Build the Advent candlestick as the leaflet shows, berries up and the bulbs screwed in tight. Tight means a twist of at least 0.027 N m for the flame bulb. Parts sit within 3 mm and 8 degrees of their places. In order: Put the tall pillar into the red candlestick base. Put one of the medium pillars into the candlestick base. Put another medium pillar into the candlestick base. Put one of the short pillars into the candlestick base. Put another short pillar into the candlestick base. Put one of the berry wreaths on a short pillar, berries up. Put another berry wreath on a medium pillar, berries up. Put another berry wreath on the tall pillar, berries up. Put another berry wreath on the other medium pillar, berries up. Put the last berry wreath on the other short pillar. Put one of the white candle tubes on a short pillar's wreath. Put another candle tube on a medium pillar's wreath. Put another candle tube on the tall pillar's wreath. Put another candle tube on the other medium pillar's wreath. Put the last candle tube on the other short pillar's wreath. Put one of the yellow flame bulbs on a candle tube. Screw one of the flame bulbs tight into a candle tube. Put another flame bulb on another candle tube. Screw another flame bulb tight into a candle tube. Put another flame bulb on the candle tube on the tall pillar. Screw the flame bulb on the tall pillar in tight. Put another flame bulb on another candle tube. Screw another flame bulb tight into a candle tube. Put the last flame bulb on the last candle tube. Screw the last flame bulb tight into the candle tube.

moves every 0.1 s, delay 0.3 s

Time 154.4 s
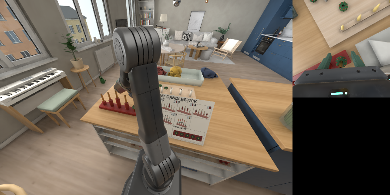C541 R485635400522594527578500437064e496520317 E515540

R511501509500519499500
R511500509501519499500
R511500508501519499500
R512501508500520499500
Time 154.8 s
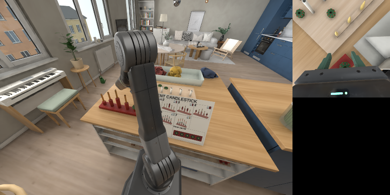C541 R490635404530593520556500417064e494523323 E515540

R512501509500520500500
R512501509500519500500
R512500508500519499500
R511500508500519499500
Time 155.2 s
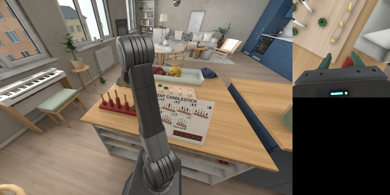C541 R495635409536593511529500404064e493526330 E515540

R511501508500519499500
R511501508500520499500
R510501508500520499500
R510500508501519499500
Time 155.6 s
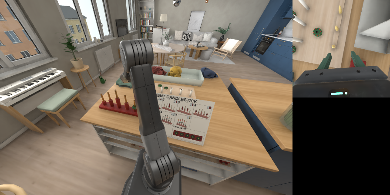C541 R499636413538593500501500400064e493530337 E515540

R510500508500519500500
R510500508500519500500
R510501509500519499500
R510501508500519499500
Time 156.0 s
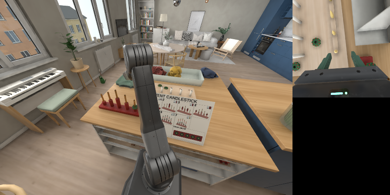C541 R504637417537592488468500405064e494536346 E515540

R510501508500519500500
R510500508500520500500
R510500508499520500500
R510500508499519499500
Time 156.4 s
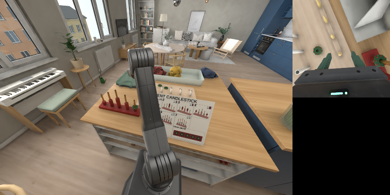C541 R507637421533592478445500416064e496540351 E515540

R510501508500519499500
R509500509500519500500
R509499509500519500500
R509500508499520500500
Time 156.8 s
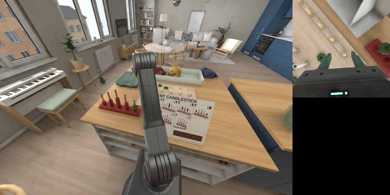C541 R511638425527591469423500436064e499545358 E515540

R509500508499520500500
R509500509500519500500
R508500509500519500500
R508501509499518500500
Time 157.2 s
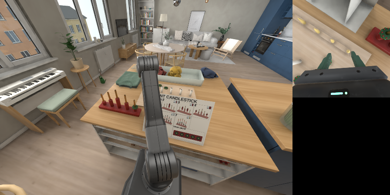C541 R515638429516591462408500461064e503551364 E515540

R507501509499516500500
R506501507500514500500
R504500504500511500500
R503500502500507500500
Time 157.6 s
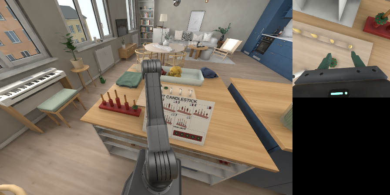C541 R518638434505590458401500488064e507557369 E515540

R503499501500505500500
hold
R501499499
hold
